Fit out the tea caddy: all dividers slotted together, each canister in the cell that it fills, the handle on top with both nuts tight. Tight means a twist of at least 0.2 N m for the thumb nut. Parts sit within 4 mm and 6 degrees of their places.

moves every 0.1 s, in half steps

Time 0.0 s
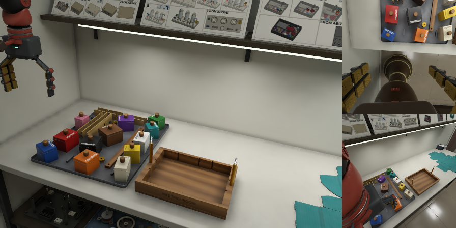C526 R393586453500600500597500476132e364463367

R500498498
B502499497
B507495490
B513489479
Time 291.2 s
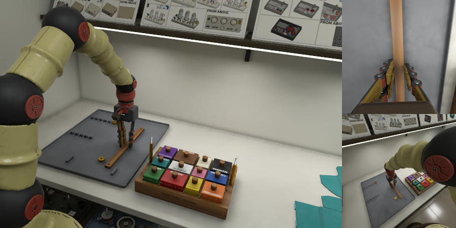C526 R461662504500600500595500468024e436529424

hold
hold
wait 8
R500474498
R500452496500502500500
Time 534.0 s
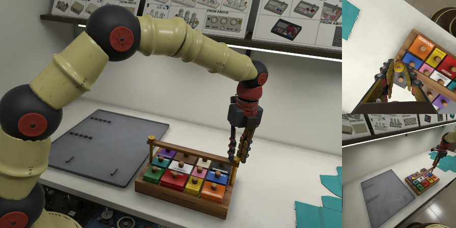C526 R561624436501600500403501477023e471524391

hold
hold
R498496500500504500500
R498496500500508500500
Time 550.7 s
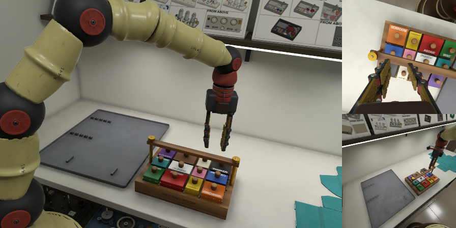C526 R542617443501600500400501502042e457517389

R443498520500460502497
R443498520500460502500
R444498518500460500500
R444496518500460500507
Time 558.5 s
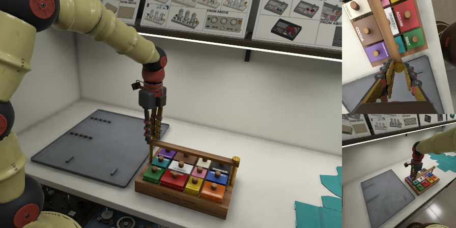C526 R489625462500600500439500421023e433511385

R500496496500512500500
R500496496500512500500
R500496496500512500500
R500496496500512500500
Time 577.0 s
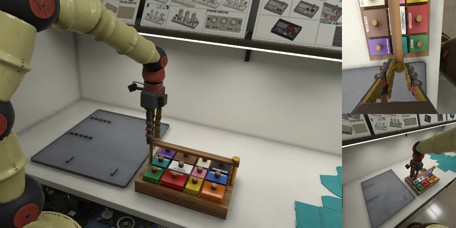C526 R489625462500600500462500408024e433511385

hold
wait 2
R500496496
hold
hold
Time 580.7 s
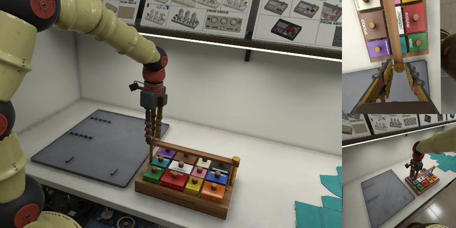C526 R489625462500600500455500411036e433511386

R500498496
hold
hold
hold
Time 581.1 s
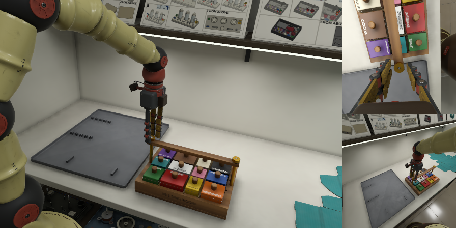C526 R490625462500600500455500411037e433511386

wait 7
R500478498500500500509
R498458498500500500527
R495436495
R485430490500500500540
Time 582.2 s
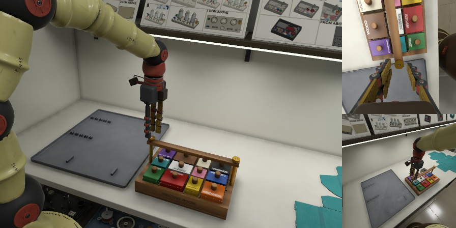C526 R489618462500600500455500411040e431510383

R474430485500500500540
R462436479500500500540
R451442474500500500540
R447442472500500500540
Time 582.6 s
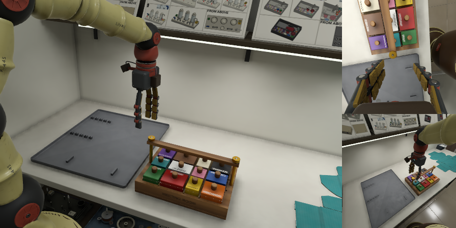C526 R482606459501600501455501411076e425507375

R445442471500500502540
R449444472498500502540
R460456477498500502538
R474468485
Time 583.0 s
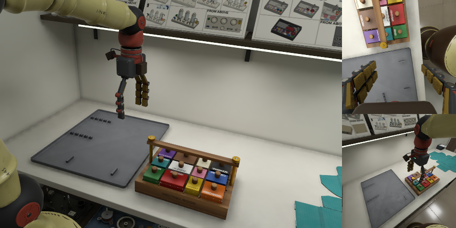C526 R472595454501600500455501411111e418506366

R487484490
hold
hold
hold
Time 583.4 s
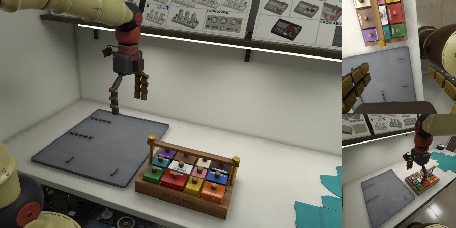C526 R470593453500600500455500411131e417506365

hold
hold
hold
hold
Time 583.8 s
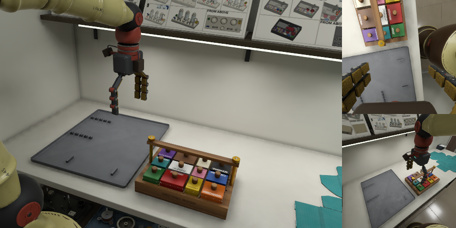C526 R470593453500600500455500411131e417506365

hold
hold
hold
hold
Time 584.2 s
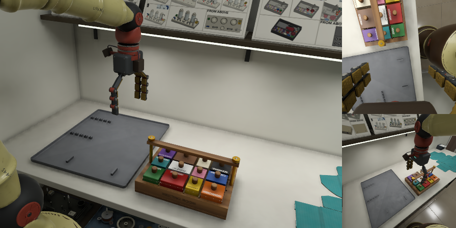C526 R470593453500600500455500411131e417506365

done
